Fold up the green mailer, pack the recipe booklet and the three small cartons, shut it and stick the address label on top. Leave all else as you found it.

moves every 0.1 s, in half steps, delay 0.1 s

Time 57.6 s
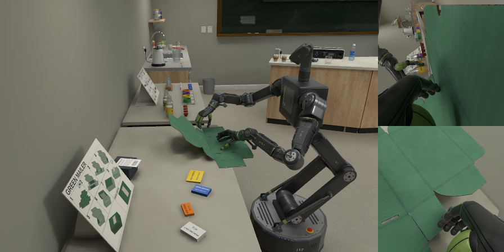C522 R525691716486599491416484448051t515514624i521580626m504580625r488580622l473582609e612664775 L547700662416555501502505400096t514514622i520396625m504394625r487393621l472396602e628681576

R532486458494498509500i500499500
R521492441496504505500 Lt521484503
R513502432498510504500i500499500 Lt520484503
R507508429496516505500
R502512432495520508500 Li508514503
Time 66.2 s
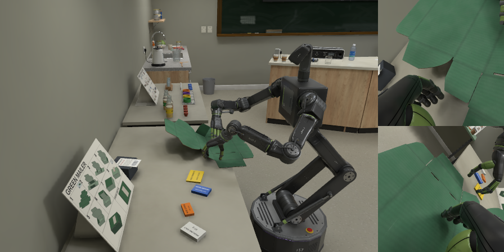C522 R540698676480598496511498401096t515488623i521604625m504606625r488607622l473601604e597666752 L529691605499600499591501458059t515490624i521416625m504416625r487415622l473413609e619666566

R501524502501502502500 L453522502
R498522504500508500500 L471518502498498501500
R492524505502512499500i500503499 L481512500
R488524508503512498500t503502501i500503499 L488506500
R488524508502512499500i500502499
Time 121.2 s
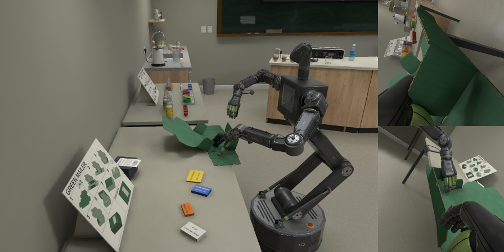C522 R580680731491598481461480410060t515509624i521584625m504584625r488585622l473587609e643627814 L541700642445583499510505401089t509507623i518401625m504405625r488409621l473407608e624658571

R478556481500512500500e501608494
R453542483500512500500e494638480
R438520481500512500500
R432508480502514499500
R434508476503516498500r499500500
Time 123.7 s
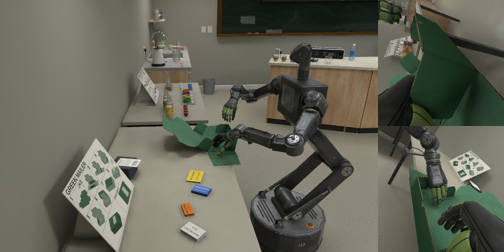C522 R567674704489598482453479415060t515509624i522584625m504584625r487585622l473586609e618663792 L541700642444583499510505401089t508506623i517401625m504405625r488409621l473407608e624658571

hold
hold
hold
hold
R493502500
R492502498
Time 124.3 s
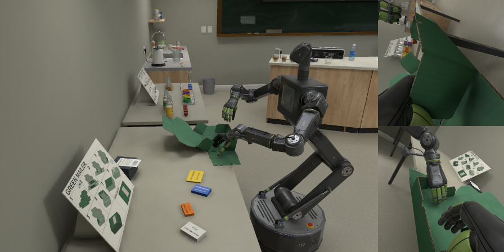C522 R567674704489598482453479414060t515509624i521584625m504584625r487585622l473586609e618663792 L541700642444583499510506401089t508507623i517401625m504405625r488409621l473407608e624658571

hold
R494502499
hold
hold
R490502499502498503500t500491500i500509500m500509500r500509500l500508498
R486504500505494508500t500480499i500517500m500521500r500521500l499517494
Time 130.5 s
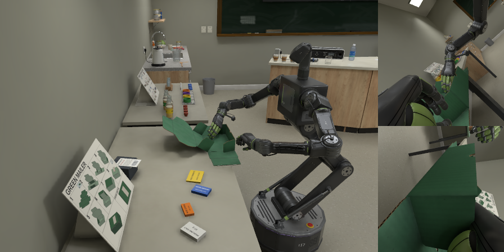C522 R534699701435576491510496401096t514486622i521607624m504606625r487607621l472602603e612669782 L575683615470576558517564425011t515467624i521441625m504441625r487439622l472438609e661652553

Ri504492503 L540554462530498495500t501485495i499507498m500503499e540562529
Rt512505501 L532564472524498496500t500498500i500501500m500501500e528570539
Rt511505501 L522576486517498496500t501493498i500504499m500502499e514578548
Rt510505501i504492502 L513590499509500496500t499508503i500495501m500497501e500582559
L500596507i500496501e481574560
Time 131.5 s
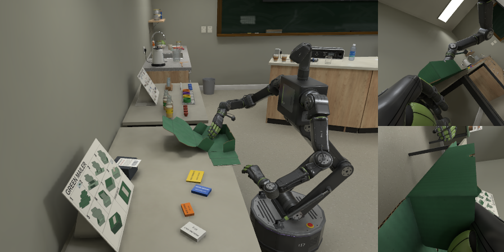C522 R534699701435576491509496401096t513487622i521607624m504606625r487607621l472603603e612670782 L581723609470558576522581446010t515465624i521441625m504440625r487440622l472438609e660683576

Rt506505501i503486504 L478518510
Ri503486504
Ri504486504 L496500500500500500500
hold
Ri504486503 L498500501
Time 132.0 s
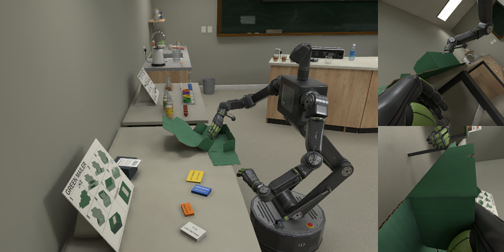C522 R534699701436576490509495401096t512488622i521605624m504606625r487607621l472603603e612670782 L576728611470559575522581446010t515465624i521441625m504440625r487440622l472438609e653685579

hold
hold
Ri504488503
Ri504487503
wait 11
Rt508503501
hold
hold
hold
hold
hold
hold
hold
hold
Ri505487503
L497500502
L490498507
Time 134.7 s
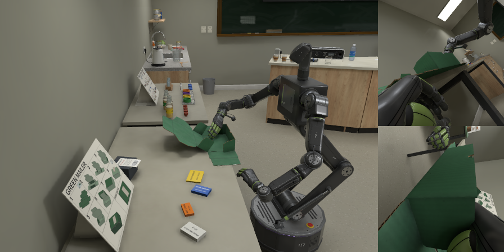C522 R534699701436576490510495401096t512488622i521604624m504606625r487607621l472603603e612670782 L576728611470559575522581446010t515465624i521441625m504440625r487440622l472438609e653685579

L483494511
L476486515498500501500
L472472516499500503500
L478454507499502506500
Ri504487503 L488438496495504508500
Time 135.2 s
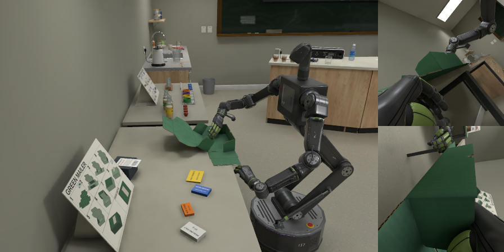C522 R534699701435576490510495401096t512488622i521604624m504606625r487607621l472603603e612670782 L571723614470558575520581445010t515465624i521441625m504440625r487440622l472438609e651685580

Rt508503501 L493434493488510508500
L494436494481514507500e499466462
L492442495476518506500e488460463
L490448495474522505500e475460469
Rt508503501 L486452497473522503500
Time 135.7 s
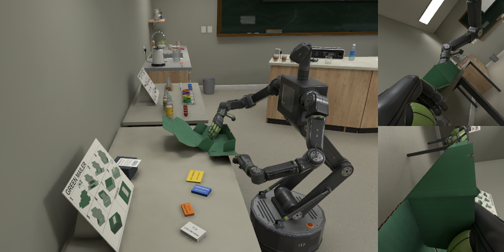C522 R534699700435576490510495401096t512488622i521603625m504606625r487607621l472603603e612670782 L569707612475568569507572431009t515465624i521441625m504441625r487440622l472438609e651678572

Rt508503501 L484456501472520501500
L479456509471518500500
L474452515470518498500
L468446521470516493500m500498501
L462444527469510489500
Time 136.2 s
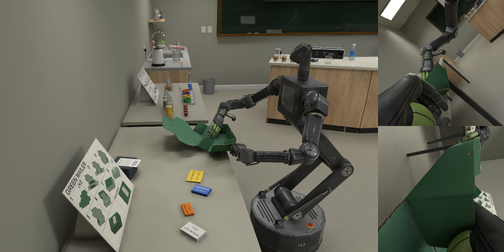C522 R534699700435576490509495401096t513489622i521601625m504606625r487607621l472603603e612670782 L565695613485585551492551414009t515465624i521441625m504442625r487440622l472438609e640668567

L462448537470504486500m500498501
L464454544474496486500
L465460553478484488500
L464464559482476488500m500499500
L470470553485478488500
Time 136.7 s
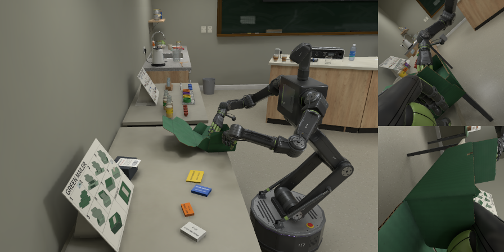C522 R534699700435576490509495401096t513490622i521601625m504606625r487607621l472603603e612670782 L556683623495596528500528404010t515466624i521441625m504440626r487440622l472438609e626659571

L477476541489482490500
L486488516494488494500
L496496491499494498500
L502500463500494500500
L506500446503494501500e528490473
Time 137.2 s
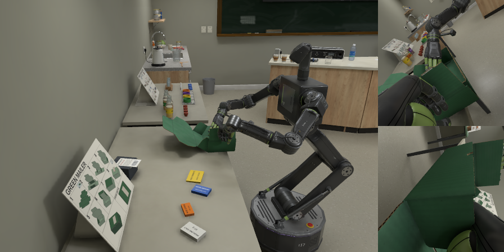C522 R534699700436576490509495401096t513490622i521601625m504606625r487607621l472603603e612670782 L553678627497598521514521403010t515466624i521441625m504440626r487440622l472438609e621656573

L509502440503496501500m499500499
L510502439503496501500
L510506441503494501500
Ri503490503 L506512444
L503524450500498500500m501500500
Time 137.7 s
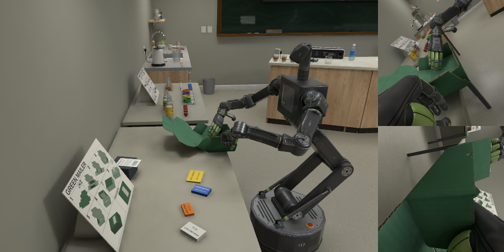C522 R534699700435576490509495401096t513490622i521601625m504606625r487607621l472603603e612670782 L555679610495597524519524405010t515466624i521441625m503440625r487440622l472438609e629655566

Rt506502500i503490502 L502534458
Ri503491502 L500532471
Ri503492502 L501522483
Rt506502501i504492502 L500512493
hold
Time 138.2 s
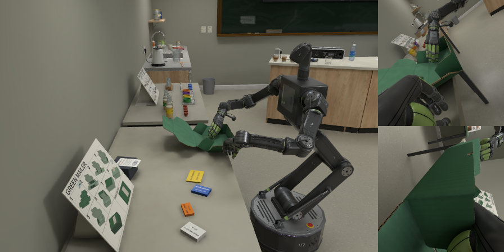C522 R534699701436576491509495401096t513490622i521602626m504606625r487607621l472603603e612670782 L556687601495597524519524405010t515466624i521441625m504440625r487440622l472438609e632656564

Ri504492502
Ri504493501
Ri504494501
Lm500500501
Ri504493502 L495500503
Ri504492502 L493500504
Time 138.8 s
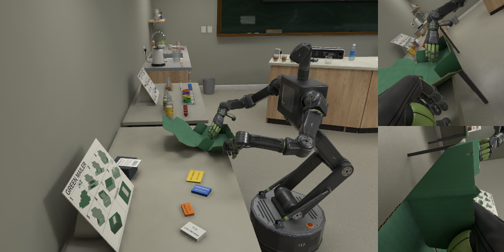C522 R534699700436576491509495401096t513490622i521602625m504606625r487607621l472603603e612670782 L556687601495597524519524405010t515466624i521441625m504440625r487440622l472438609e632656564

Ri504491502
hold
Ri504490503
Ri503489503
hold
Ri504490502
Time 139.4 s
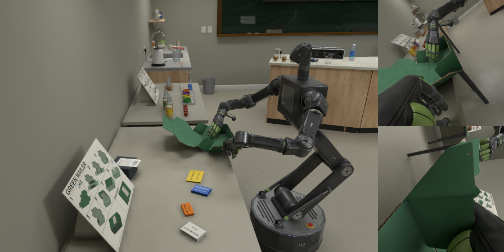C522 R534699700436576491509495401096t513490622i521601626m504606625r487607621l472603603e612670782 L556687601495597524519524405010t515466624i521441625m504441626r487440622l472438609e632656565

Ri504491502
Lm499500499
hold
Ri504492502
hold
Lm500500501
hold
hold
Lm501500500
hold
hold
hold
Lm500499500
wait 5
Ri504492502 Lm499500500
hold
hold
hold
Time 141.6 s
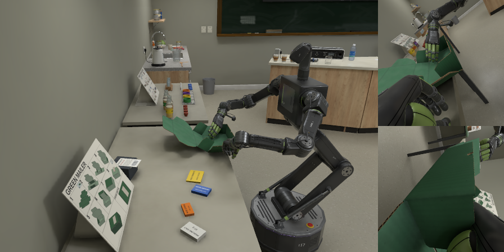C522 R534699700436576491509495401096t513490622i521601626m504606625r487607621l472603603e612670782 L556687601495597524519524405010t515466624i521441625m504441625r487440622l472438609e632656565

Ri504493502 Lm501500500
hold
Lt500502500i500498500m501499500r500498500l500499500
L498490497t500513500i500487500m500490499r500490500l499488500
Ri504494501 L498474489t500515500i500485500m500481499l500487500
L496448486497502499500m500486500r500490500l500488500
L489422490490506499500i500495500m500494501r500493500
L477418508486508500500r500495500
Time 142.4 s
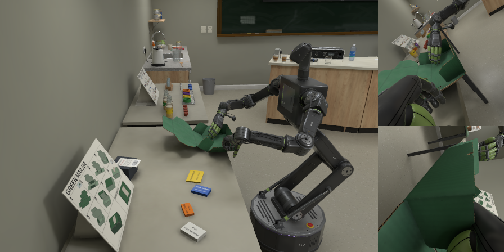C522 R534699701436576491509495401096t513490622i521602625m504606625r487607621l472603603e612670782 L556678598495597522518523404040t515480624i521426625m504424625r487429622l472424610e631653564

L464432533486508500500
Ri504492502 L451456558487508501500
Ri504491502 L440480577489508502500e434474545
L437494586491506501500
Ri504489503 L435498587491506501500
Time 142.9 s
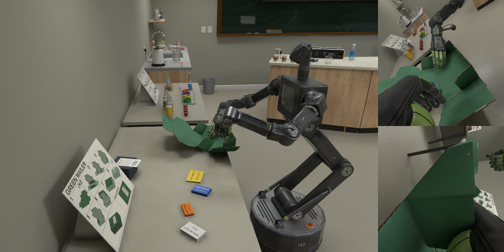C522 R534699701436576491509495401096t513490622i521602625m504606625r487607621l472603603e612670782 L544665611495599511510511401041t514481624i521426625m504425625r487425622l472423610e616644572

L439504590489506502500
L443512592488506503500
L449522587487508501500
L457528580487508501500
Ri504490502 L468536561489506502500
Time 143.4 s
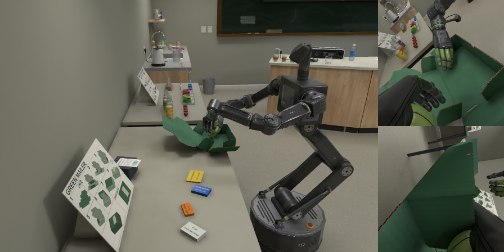C522 R534699700436576490509495401096t513490622i521601626m504606625r487607621l472603603e612670782 L529669635495600500504500400041t514481624i521426625m504425625r487425622l472423610e599639592

L481542534
L489546512498502501500
L494546502
L497540499
L498528501
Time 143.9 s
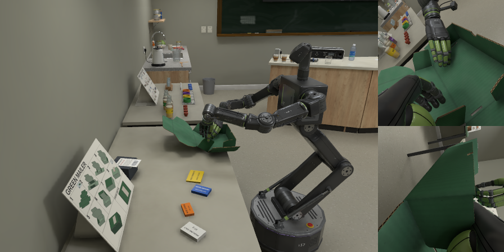C522 R534699700436576490509495401096t513490622i521601625m504606625r487607621l472603603e612670782 L526681642494600497501497400041t514481624i521426625m504425625r487425622l472423610e595641602

L498516501
hold
hold
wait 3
L499500498
hold
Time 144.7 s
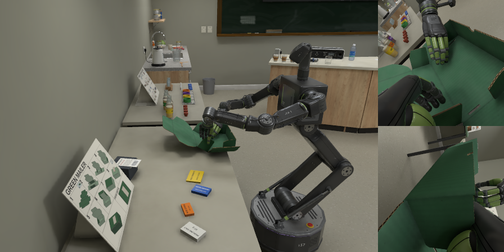C522 R534699700436576490509495401096t513490622i521602625m504606625r487607621l472603603e612670782 L526684642494600497501497400041t514481624i521426625m504425625r487425622l472423610e596643603

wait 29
Lt501497500i500502500m500503500r500503500l500501500
Lt501495500i500505500m500505500r500505500l500503500
Lt500495500m500505500r500505500
Lt500496500i500505500m500505500r500505500l500503500
Lt500496500i500505500m500505500r500505500l500504500
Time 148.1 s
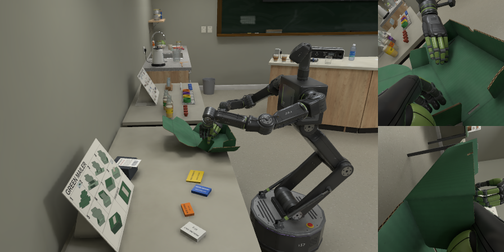C522 R534699700436576490509495401096t513490622i521601625m504606625r487607621l472603603e612670782 L526683642494600497501497400032t515477624i521430625m504430625r487430622l472426610e596643602

Li500505500m500505500r500505500l500504500
Lt500496500i500505500m500505500r500505500l500504500
Lt500496500i500505500m500505500r500505500l500505500
Lt500496500i500505500m500505500r500505500l500505500
Lt500496500i500505500m500506500r500505500l500506500
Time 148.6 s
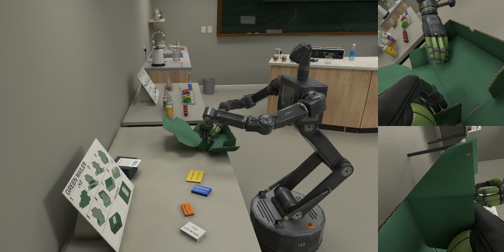C522 R534699700436576490509495401096t513490622i521601625m504606625r487607621l472603603e612670782 L526683642494600497501497400020t515472624i521437625m504437626r487437622l472431610e596643602

Lt500496500i500505500m500506500r500505500l500506500
Lt500496500i500505500m500506500r500505500l500506500
Lt500496500i500505500m500506500r500506500l500506499
Lt500496500i500506500m500505500r500506500l500506499
Lt499496500i500505500l500506500
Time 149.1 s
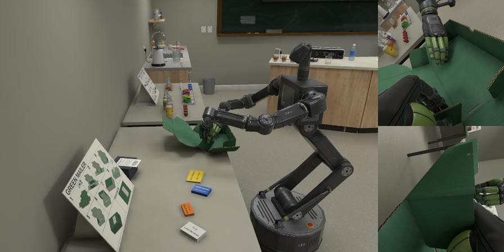C522 R534699700436576490509495401096t513490622i521601625m504606625r487607621l472603603e612670782 L526683642494600497501497400005t516466624i521445626m504446626r487445622l472441609e596643602

Lt499495500
Lt500494498i500504498m500503498r500504500l500507500
Lt502483494i499510496m500505497
Lt503474488i498515493m500508496
Lt503473487i498515493r501505498
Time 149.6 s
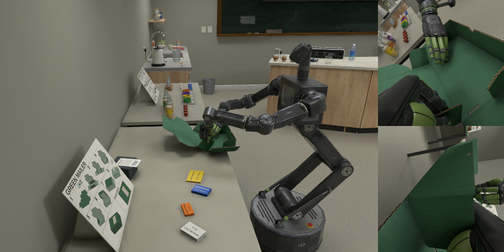C522 R534699700436576490509495401096t513490622i521601625m504606625r487607621l472603603e612670782 L526684642494600497501497400000t515463624i521448626m504449625r487451622l472450609e596643602

Lt503473488i500516493m501509496r501506497
L500500500t504474488i503516493
L502500499499498503500
L507502500500498507500
L520504501499500513500
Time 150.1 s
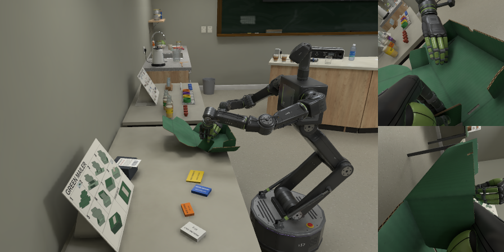C522 R534699700436576490509495401096t513490622i521602625m504606625r487607621l472603603e612670782 L526684642493600497501497400000t515462624i518449625m504450626r487452622l472451609e597644601

L531506504499500517500e539532442
L538512504500498522500
L541518504500498522500
L540522503499498520500
L535526503499498520500
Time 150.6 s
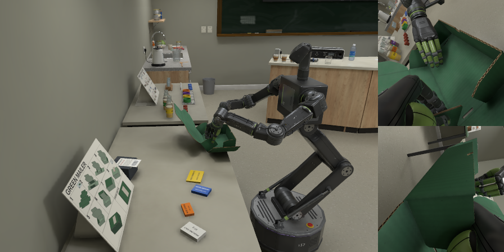C522 R534699700436576490509495401096t513490622i521602625m504606625r487607621l472603603e612670782 L534685642475597496502496400000t515462624i518449625m504450625r487452622l472451609e607652587

L533530503499500520500
L527528501499500517500
L518522502499498510500
L508514502499498506500
L503508501
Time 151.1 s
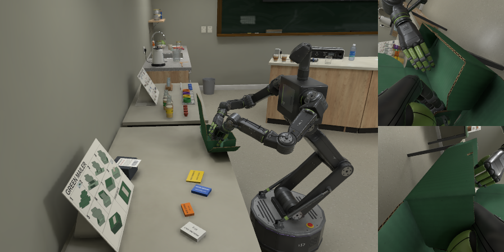C522 R534699700436576490509495401096t513490622i521602625m504606625r487607621l472603603e612670782 L541691643457590495503496400000t515462624i518449625m504450625r487452622l472451609e617660579

L502506499
hold
hold
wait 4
Lt503473487m500507496r501504498
hold
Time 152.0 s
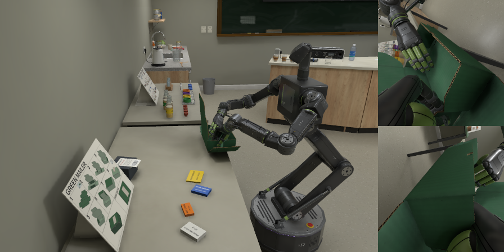C522 R534699700436576490509495401096t513490622i521602625m504606625r487607621l472603603e612670782 L541691643455589494503495400000t515462624i518449625m504450625r487452622l472451609e618660578

hold
Lm501506497
hold
hold
hold
hold
hold
hold
hold
hold
hold
hold
Lt502473488
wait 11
Li501516493m501505498r501503499
hold
hold
Li499513495
hold
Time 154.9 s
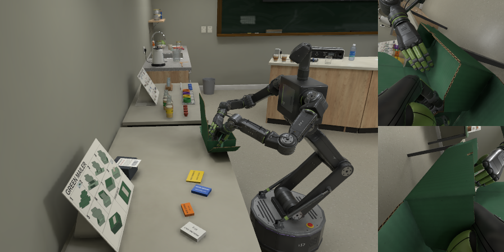C522 R534699700436576490510495401096t513490622i521602625m504606625r487607621l472603603e612670782 L541691643455589494503495400000t514462624i521449625m503450625r487452622l472451609e618660578

hold
hold
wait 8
Rt506504502m500499500r500498500l500499501
R500528507t503508503i501491501m500495500r500495500l500496502 L501506502t504465482i497517492m501508497r502505497
R498522508503500501500i500494500r500495500 L503506501t505464480i497518491m502508496r502506497
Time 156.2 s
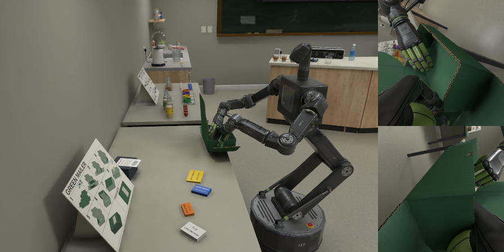C522 R534699700436576490510495401096t513490622i521601625m504606625r487607621l472603603e612670782 L541691643456589495503495400000t514462624i522449626m503450625r487452622l472451609e618660578

R498512508500500504500t502505502m500495500r500495500l500498501 L504508502500498500500t505463480
R498502508t503503501i501493501m500495500r500495500 L506510501499498503500i497519491r501504498
R500496504498500504500i501492501m500495500r500495500 L507508500
R499494503t502500500m500495500r500495500l500503498 L506508498500498500500
R501494502i500495500m500495500r500495500 L504506500
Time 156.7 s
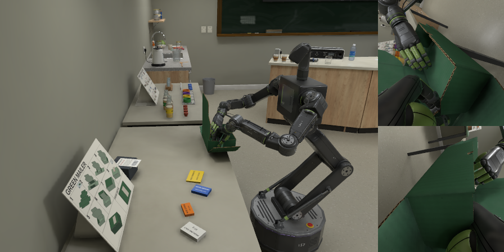C522 R534699701435575491509495401087t514495624i521595625m504597625r487598621l472600605e613670783 L542692643454588494504495400000t515461624i522449626m505450625r488452621l472451609e620661577

Ri500496500m500495500r500495500l500504498
Ri500496500m500495500r500495500l500503499
Ri500496500m500495500r500495500
Ri500496500m500495500r500495500
Ri500496500m500495500r500495500
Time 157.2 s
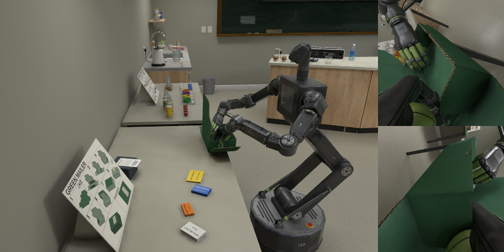C522 R534698702434575490509495401079t515494624i521588626m504590625r487590621l472604602e613669783 L542692644453588494504496400000t515461624i522449626m505450625r488452621l472451609e620661577

R502502499i500496500m500495500r500495500
R502504499501500502500i500495500m500495500r500495500
R502508499i500495500m500495500r500495500
R503514501i500495500m500495500r500495500
R503518501i501495500m500495500r500495500
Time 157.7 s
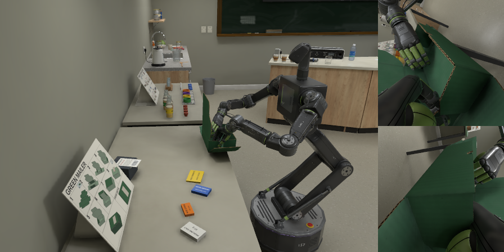C522 R534698701434574490509495401073t515494624i520582625m504582625r488582621l472603603e613670783 L542692644453588494505496400000t515461624i522449626m505450625r488452621l472451609e620661577

R501520502i501495500m500495500r500495500 Lt505464480i497520490m499509496
Rm500495500r500495500
Ri501495500m500495500r500495500
Rm500495500r500495500
Rm500495500r500495500 Lt506464480i498521489m502507496
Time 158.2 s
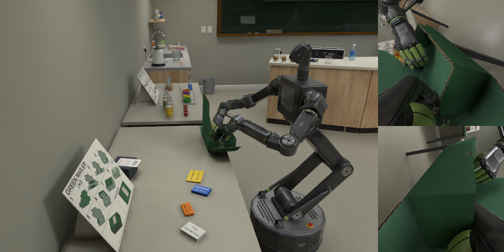C522 R534698701434574489509494401069t514493624i520581625m504574625r488575621l472603603e613670783 L542693644453588494504496400000t515461624i521449626m503450625r488452621l472451609e620661577

Ri501500500m500495500r500495500
R500516504502500506500m500495500r500495500
R498510504501500509500m500495500r500495500
R497502502500500514500i501500500m500495500r500495500
R496494500500500519500m500495500r500495500
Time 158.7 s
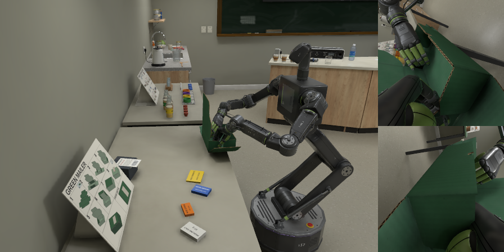C522 R533698701433573489510494401065t514494624i520582625m504566625r488567621l472603603e613670783 L542693644453588494504496400000t515461624i521449626m504450625r488452621l472451609e620661577

R496492500499500517500m500495500r500495500
R498494501499500513500m500495500r500495500
R500496500m500494500r500495500
Rm500494500r500495500
Rm500494500r500495500
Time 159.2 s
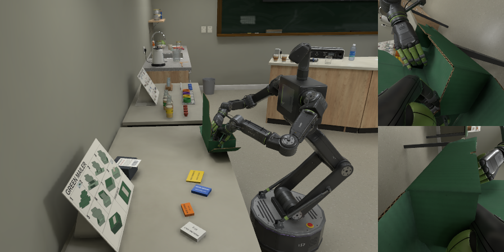C522 R532696702426566489510495401061t515494624i521581625m504559626r488559622l472603603e615670784 L542693644453588494504496400000t515461624i521449626m504450625r488452621l472451609e620661577

Rm500494500r500495500
Rt500509502i500496500m500499499r500507500l500499500
Rt501526502i500488499m500496497l500499501
Rt502540499i500481497m500494495l500498501
Rt502538496i500483496m501493495l500497501
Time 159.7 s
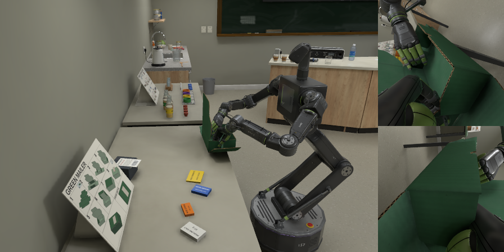C522 R532696702426566489510495401046t515503626i521577625m504552624r488560622l473601604e615671784 L542693644453588494504496400000t515461624i521449626m504450625r488452621l472451609e620661577

Rt502527493i500486496m501491497r500497500l500499500
Rt502526487i499478494m501490498r500484500l500502499
Rt501521489i499482496m500488497l500486505
Rm501486494
Rt502519491i500492498m502484491l500499501
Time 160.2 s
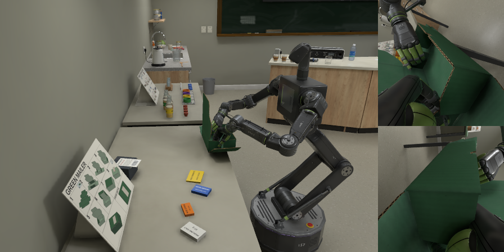C522 R532696701426566489510496401000t517535622i520548620m504548625r487551622l472598605e615671784 L542693644453588494504496400000t515461624i521449626m504450625r488452621l472451609e620661577

Rt502522490i500493498r501495497l500496501
Rt502521492i500494499m501489494l500497501
Rt501513495i500499500m501491495r500497499l500495502
R500502504500500500500t500507498i500502502m501492496r499500500l500499500
R502504503502500492500t500503499i500504502m500493496l500501500
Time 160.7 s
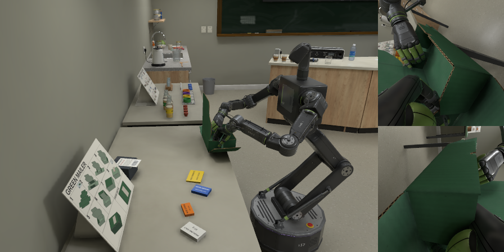C522 R532696701426566489511496401000t516533622i521546621m505546624r488548621l472587610e615670784 L542693644453588494504496400000t515461624i521449626m504450625r488452621l472451609e620661577

R504508502504500483500t500499500i500504502l500502499
R507512503503500479500t501498501r501500500l500501500
R509514503502500477500m502495497r500501501l501501500
R508516502502500484500t502500500m502497498r501499500 Li498522489m501508496r500503499
R507520500502500492500i500502501m501498500
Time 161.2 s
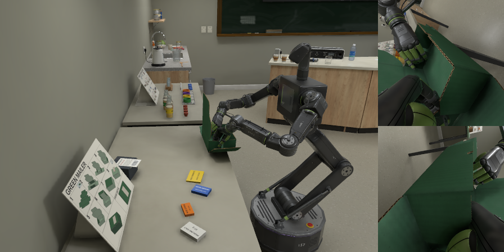C522 R533698701436576490511496401004t515528624i520550623m503544623r487548622l472588610e611669782 L542693644453588494504496400000t515461624i521449626m504450625r488452621l472451609e620661577

R508524502t501501500m500499500
R508526502t501501500i501503502l500502499
Rt500501500m500501501
hold
Rt500501500
